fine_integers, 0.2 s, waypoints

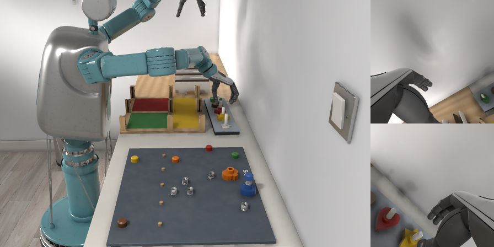R 621 -242 105, 4 2 -100, 98 -19 3, 43, tips 15 18 124, 21 76 126, 4 75 125. L 562 81 413, 0 0 -100, -100 0 0, 96, tips 15 12 123, 21 -106 124, 4 -106 125. Base. Camera 103 -1614 652, 23 88 -41, 97 -25 0
62051,-24229,10509,24096,19973,637,4260,1482,1781,12438,2124,7553,12563,392,7530,12538,56159,8120,41324,22213,-22211,-1,9600,1519,1197,12310,2118,-10566,12424,410,-10619,12530,0,0,0

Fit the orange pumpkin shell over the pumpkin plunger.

61516,-25698,11109,24320,19693,634,4298,1486,1754,12436,2120,7560,12560,395,7537,12534,56151,8104,41328,22215,-22213,-2,9600,1519,1197,12310,2118,-10566,12424,410,-10619,12530,-1,-13,-1
